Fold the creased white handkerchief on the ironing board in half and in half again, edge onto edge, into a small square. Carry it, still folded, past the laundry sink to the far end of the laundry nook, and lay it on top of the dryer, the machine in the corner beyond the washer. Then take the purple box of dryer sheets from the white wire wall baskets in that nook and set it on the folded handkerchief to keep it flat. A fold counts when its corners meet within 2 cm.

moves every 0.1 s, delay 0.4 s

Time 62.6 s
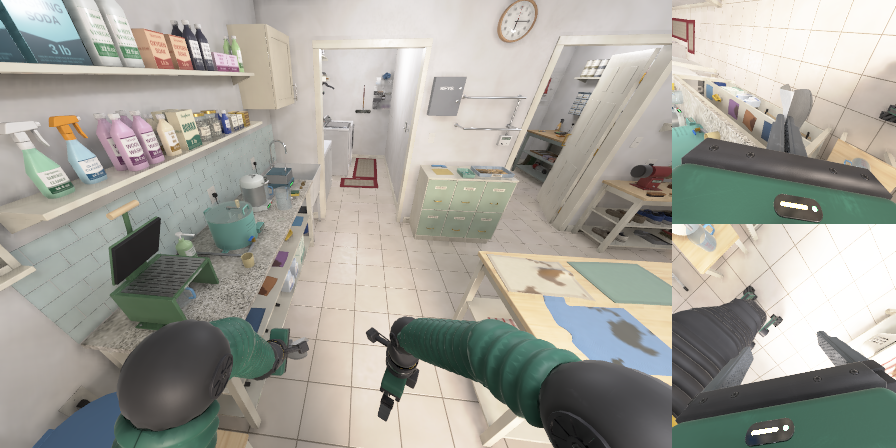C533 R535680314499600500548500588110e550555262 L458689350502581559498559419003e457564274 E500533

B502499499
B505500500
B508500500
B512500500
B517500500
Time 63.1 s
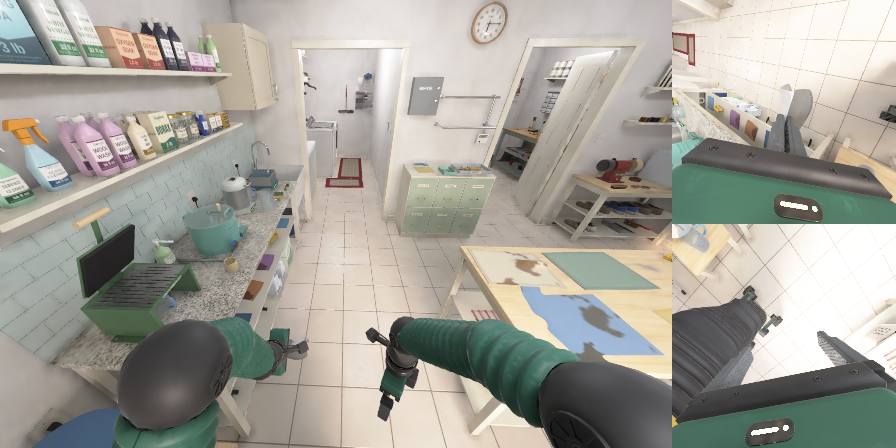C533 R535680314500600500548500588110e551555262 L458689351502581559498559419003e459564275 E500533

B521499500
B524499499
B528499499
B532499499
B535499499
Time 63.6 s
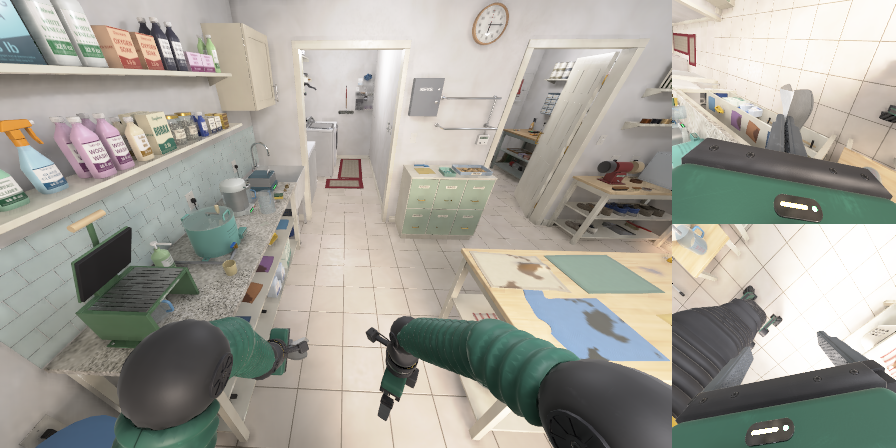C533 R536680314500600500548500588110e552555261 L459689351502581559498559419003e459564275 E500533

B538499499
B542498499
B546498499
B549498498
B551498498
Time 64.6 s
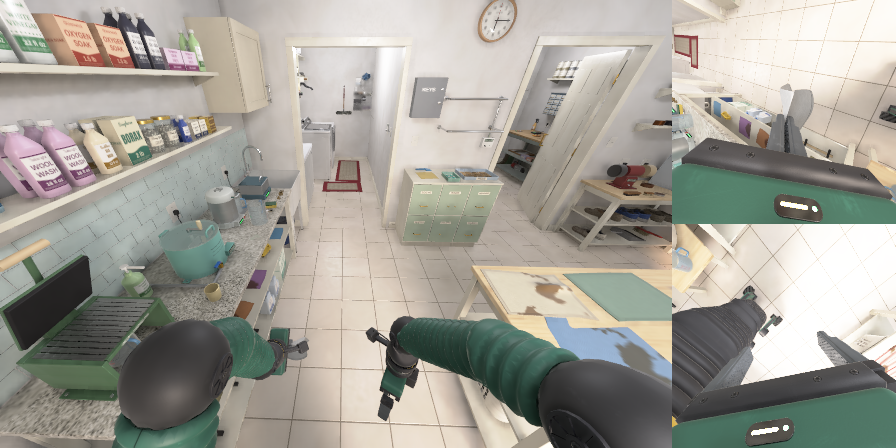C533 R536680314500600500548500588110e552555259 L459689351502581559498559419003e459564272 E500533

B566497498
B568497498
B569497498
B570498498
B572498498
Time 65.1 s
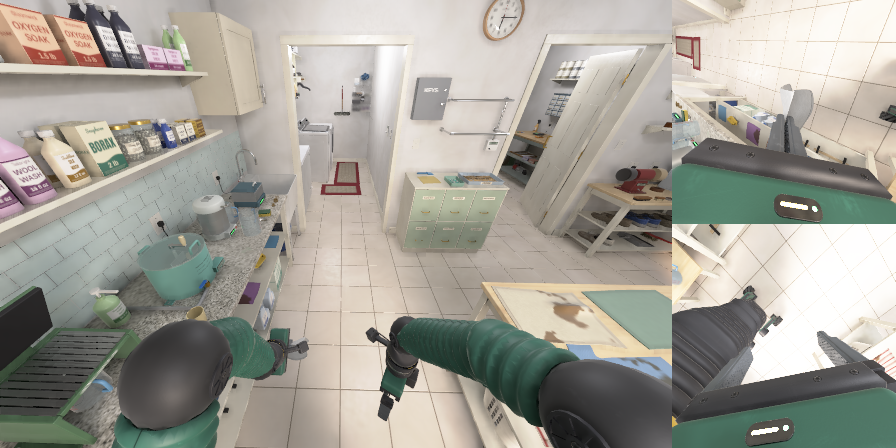C533 R536680314500600500548500588110e552555258 L459689351502581559498559419003e459564272 E500533

B573497498
B574497498
B574497497
B574497497
B575497498
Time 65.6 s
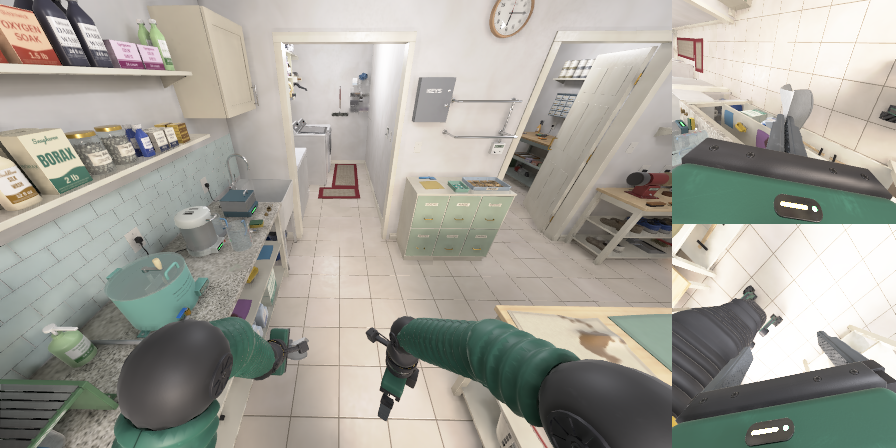C533 R536680314500600500548500588110e552555258 L459689351502581559498559419003e459564271 E500533

B575497498
B574497498
B574497498
B573498498
B572498498
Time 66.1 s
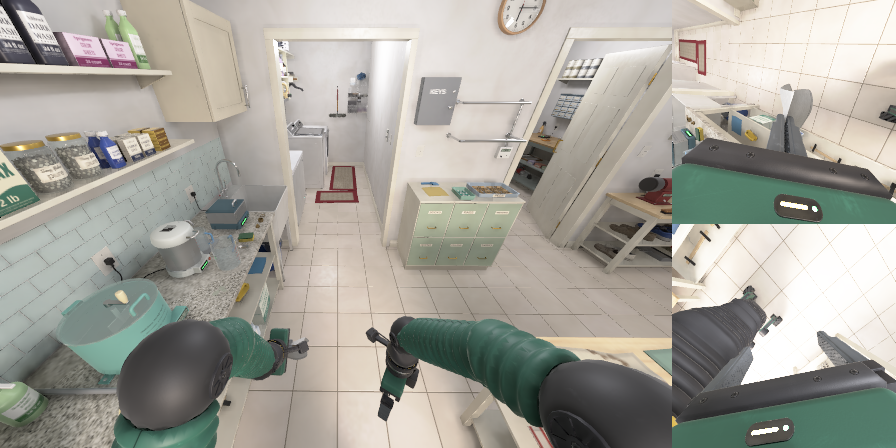C533 R536680314500600500548500588110e552555258 L459689351502581559498559419003e459564271 E500533

B571497498
B570497498
B569497498
B567497498
B565498498
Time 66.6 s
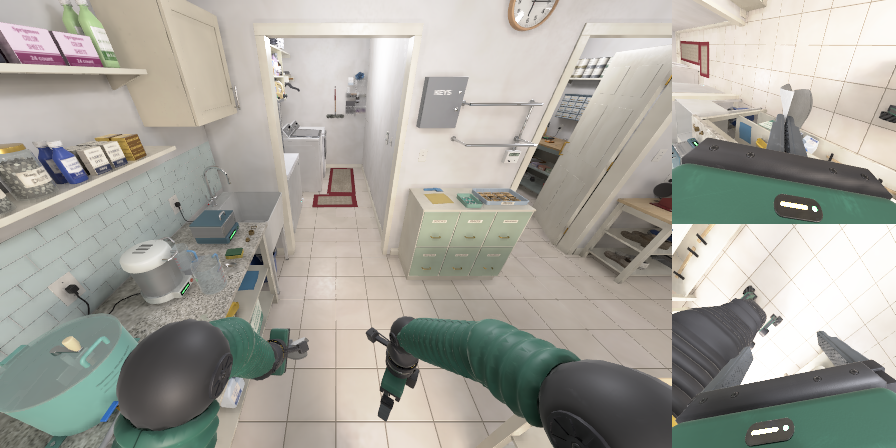C533 R536680314500600500548500588110e552555257 L459689351502581559498559419003e459564271 E500533

B563498498
B560498498
B558498498
B556498498
B553498498
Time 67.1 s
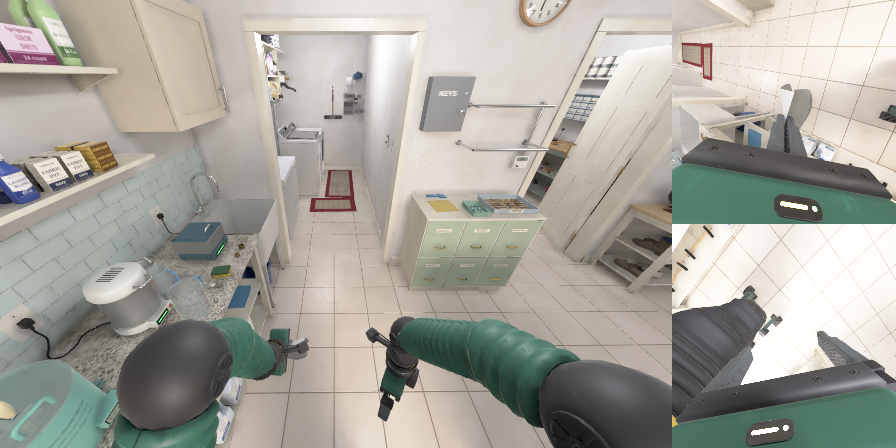C534 R535680314500600500548500588110e552555258 L458689350502581559498559419003e459564271 E500533

B550498499
B547498499
B544498498
B540498498
B537499499
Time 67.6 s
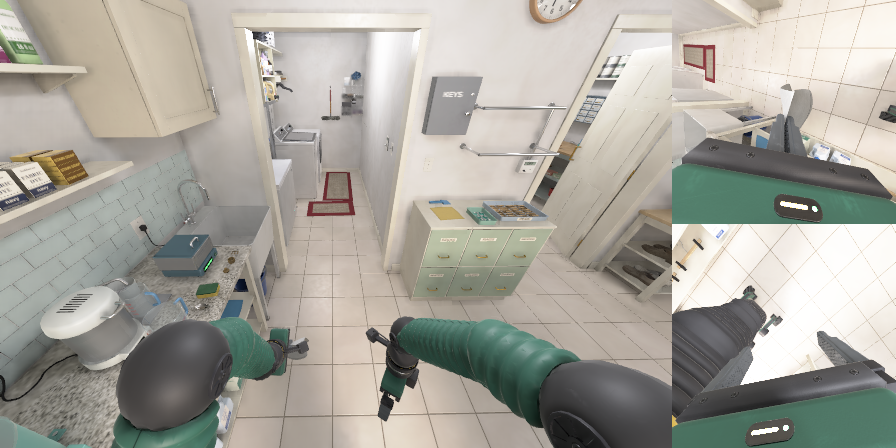C534 R536680313500600500548500588110e552555258 L459689350502581559498559419003e459564271 E500533

B534499499
B530499499
B526499500
B523499500
B519499499
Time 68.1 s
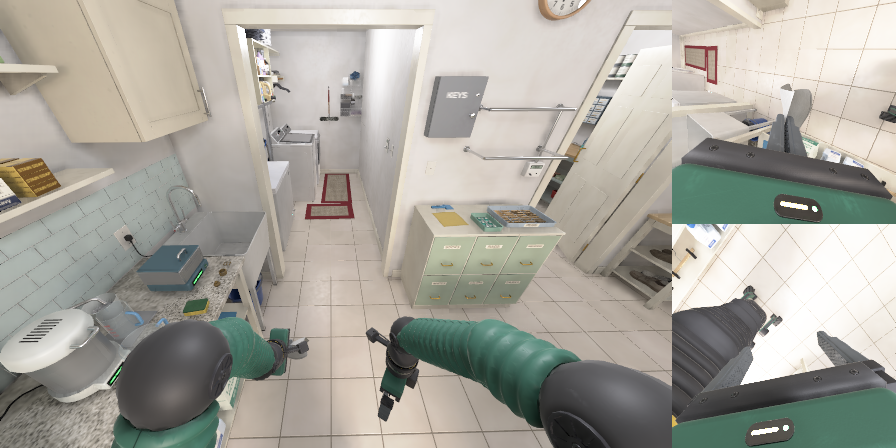C534 R535680314500600500548500588110e552555259 L458689350502581559498559419003e459564272 E500533

B515500499
B511500500
B507500500
hold
B502500500
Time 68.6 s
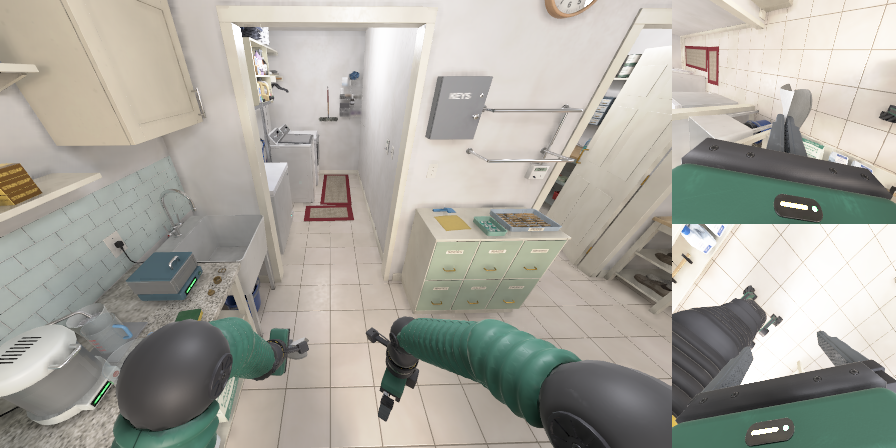C534 R536680313500600500548500588110e552555260 L459689350502581559498559419003e459563273 E500533

B505499500
B510500500
B514500500
B518500500
B523500500
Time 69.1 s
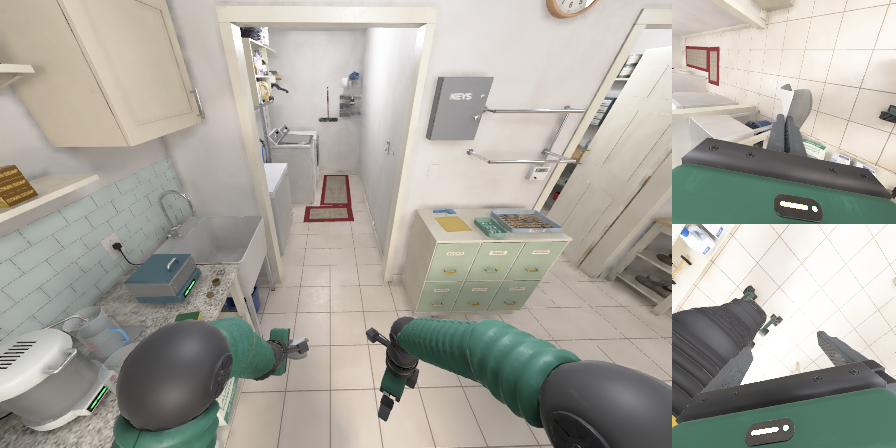C533 R536680314500600500548500588110e552555262 L459689351502581559498559419003e460564275 E500533

B528500499
B531500499
B535500500
B539499500
B543499500
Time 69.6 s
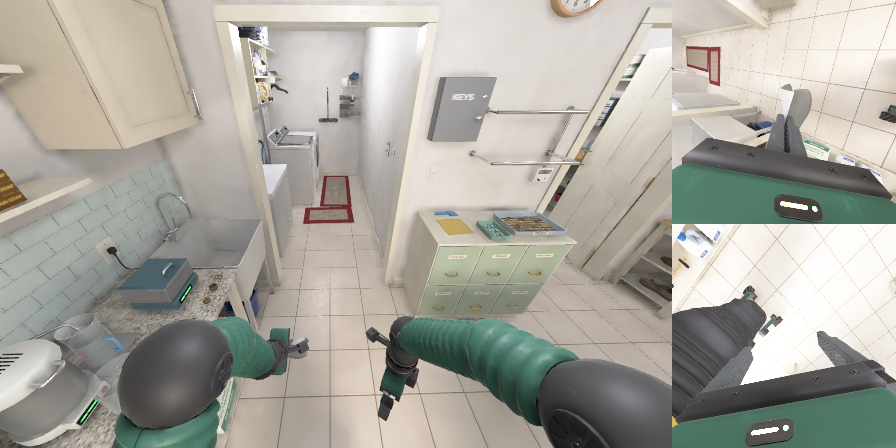C533 R536680314500600500548500588110e552555261 L459689351502581559498559419003e459564274 E500533

B547500499
B550500499
B553500500
B557500500
B560500499
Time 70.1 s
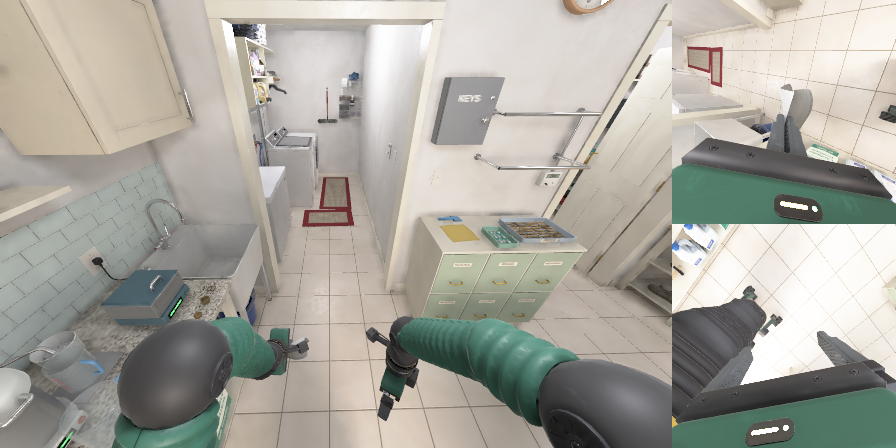C533 R536680314500600500548500588110e552555260 L459689351502581559498559419003e459564273 E500533

B562499499
B564499499
B566500499
B568500500
B570500500
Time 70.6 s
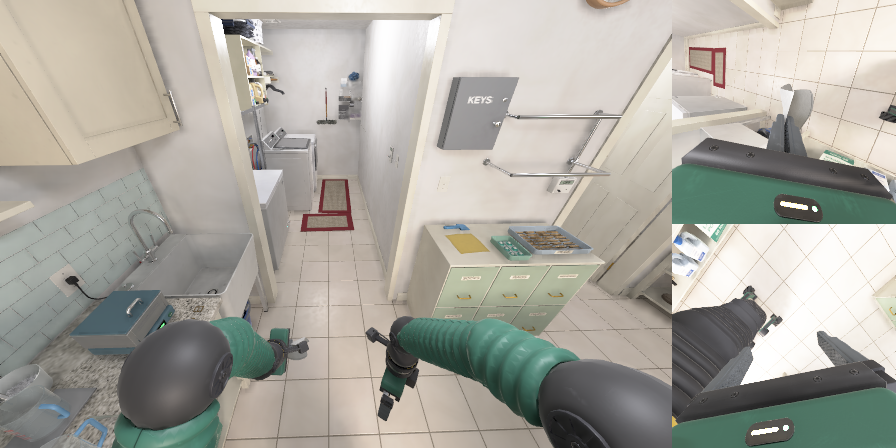C533 R536680314500600500548500588110e552555259 L459689351502581559498559419003e460564272 E500533

B571500499
B572500499
B573499499
B574499499
B574499500
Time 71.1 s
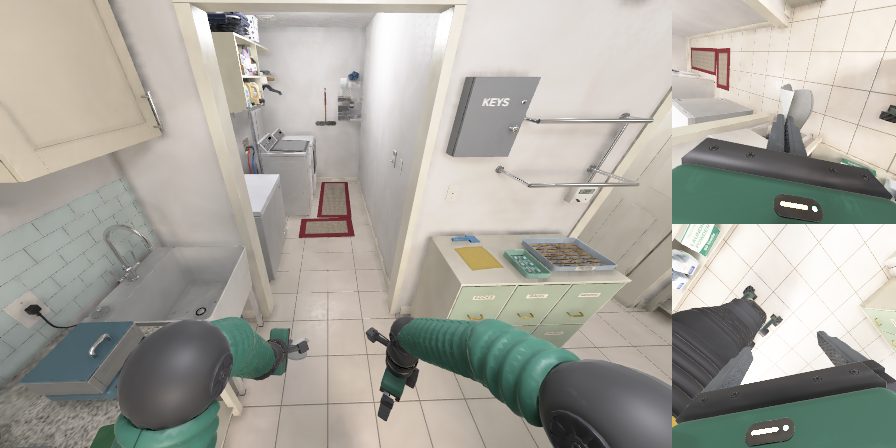C533 R536680314500600500548500588110e552555258 L459689351502581559498559419003e459564271 E500533

B574500500
B574500499
B574500499
B573499499
B572499499
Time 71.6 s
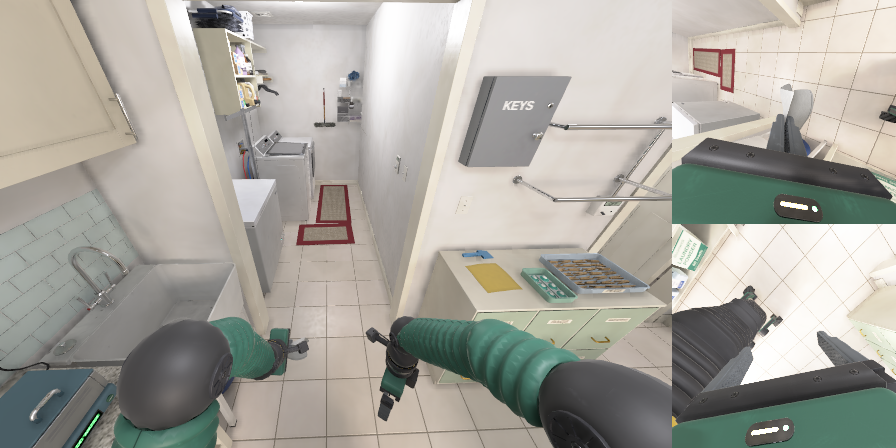C533 R536680314500600500548500588110e552555257 L459689351502581559498559419003e459564271 E500533

B570500499
B569500499
B567500500
B565500500
B563500499
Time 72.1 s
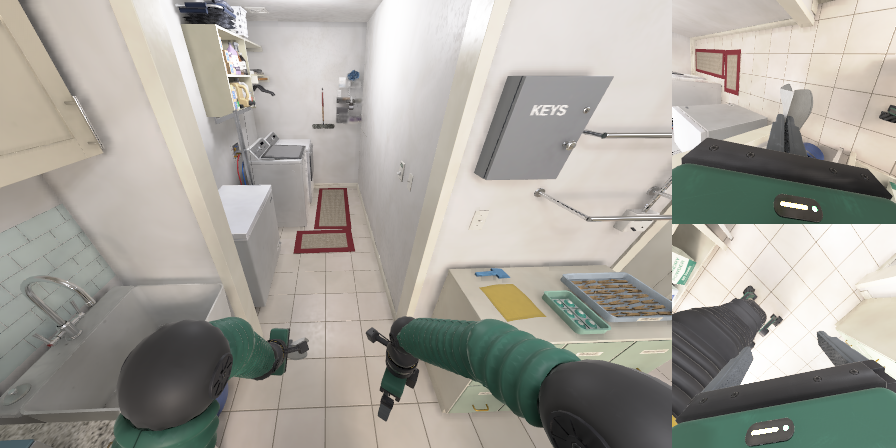C533 R536680314500600500548500588110e552555257 L459689350502581559498559419003e460564271 E500533

B560499499
B557499500
B555500500
B552500499
B548500499
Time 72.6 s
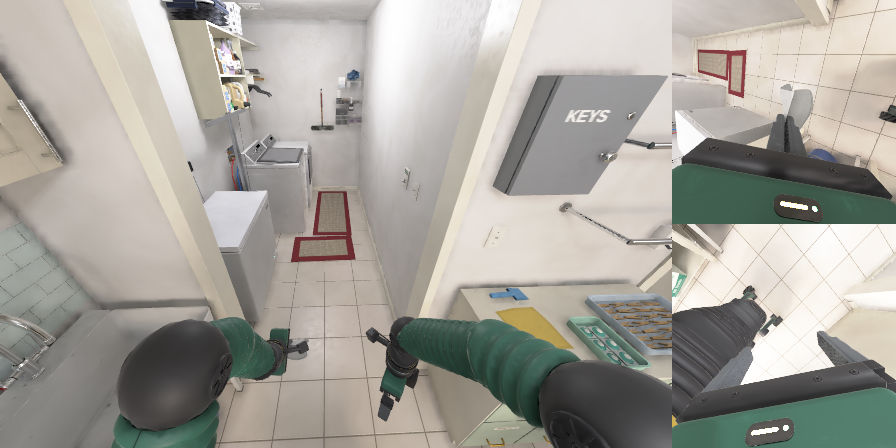C534 R536680314500600500548500588110e552555258 L459689350502581559498559419003e460564271 E500533

B545500500
B541500500
B537499499
B533500499
B529500500
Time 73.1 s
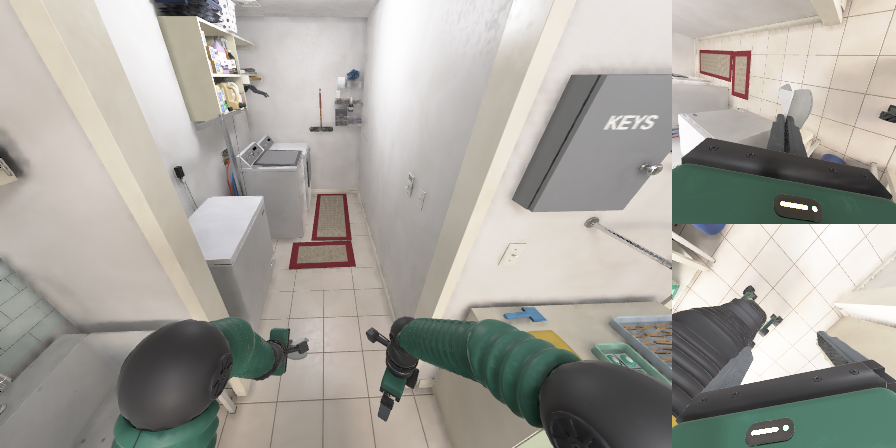C534 R536680313500600500548500588110e552555258 L459689350502581559498559419003e459563272 E500533

B525500500
B521500500
B516500500
B512500500
B508500500
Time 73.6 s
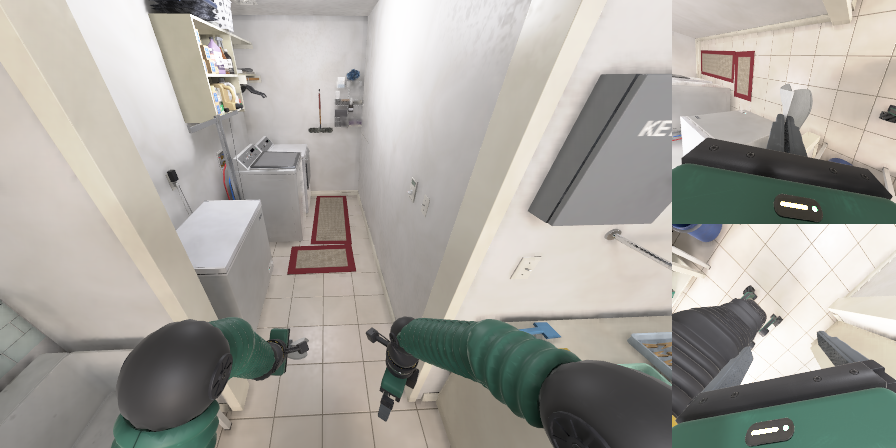C534 R536680313500600500548500588110e552555259 L459689350502581559498559419003e459563273 E500533

hold
B502500500
B505500500
B510500500
B515500500
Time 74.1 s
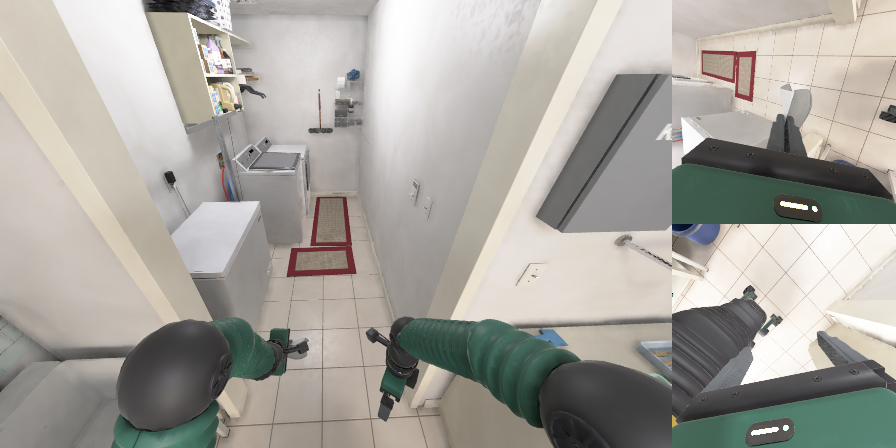C534 R536680313500600500548500588110e552555261 L459689350502581559498559419003e459563274 E500533

B519500500
B523499499
B528499499
B532500500
B536500500
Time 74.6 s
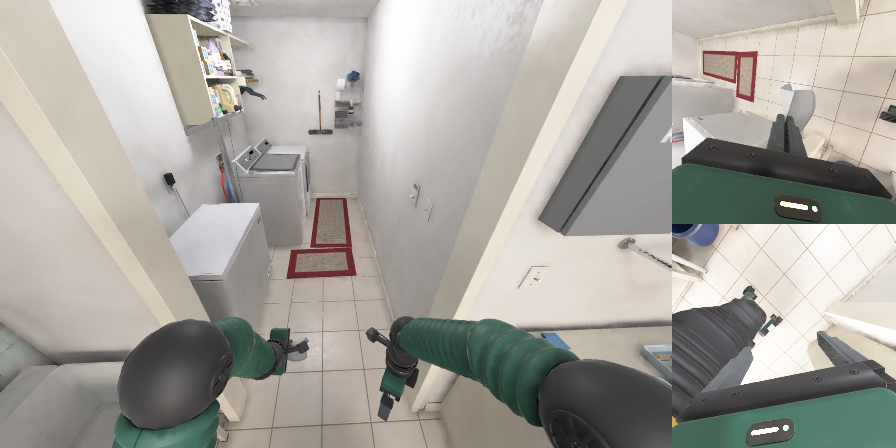C533 R536680314500600500548500588110e552555262 L459689351502581559498559419003e459564275 E500533

B539500499
B543500499
B547500500
B551500500
B554500499
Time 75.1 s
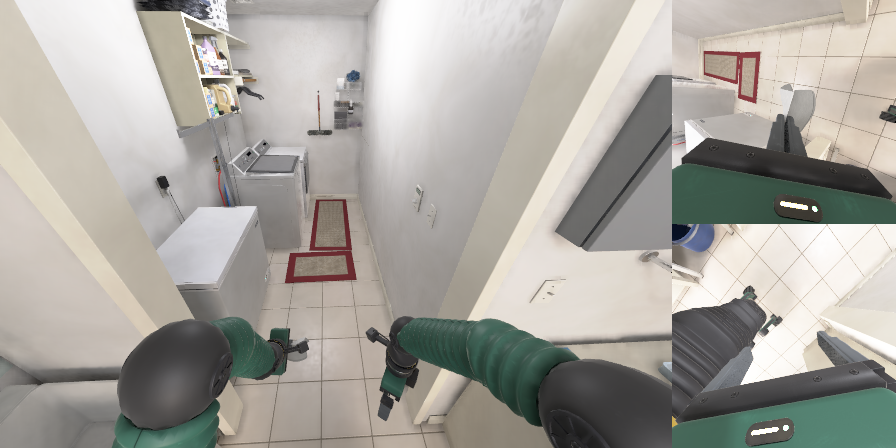C533 R536680314500600500548500588110e552555260 L459689351502581559498559419003e459564274 E500533

B556499499
B559499500
B562500500
B564500499
B566500499
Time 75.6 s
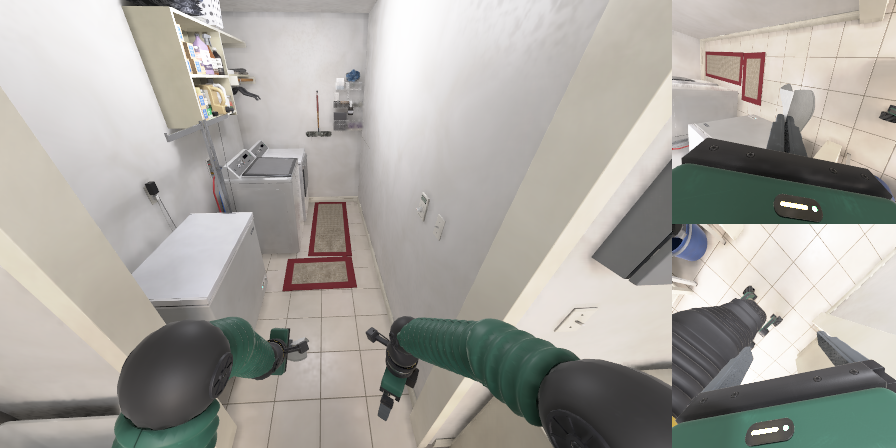C533 R536680314500600500548500588110e552555259 L459689351502581559498559419003e459564272 E500533

B569500499
B570500499
B571499499
B573499499
B574499499
